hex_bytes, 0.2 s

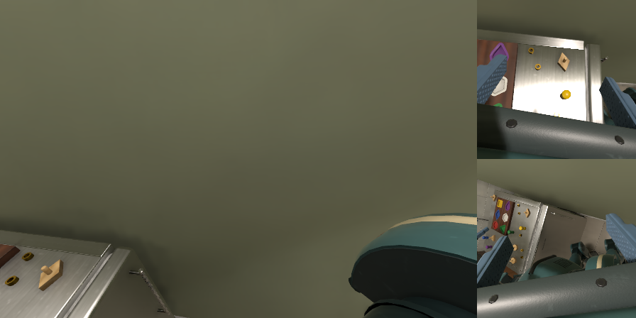R 144 -105 157, -54 74 41, 83 40 38, 110. L -526 198 80, 18 70 69, 97 0 -26, 110. Base. Head -26 34. Camera 475, 0 56 83, 100 0 0

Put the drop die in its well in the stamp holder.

8008008008008008000008008008008008008000008EE844767800800
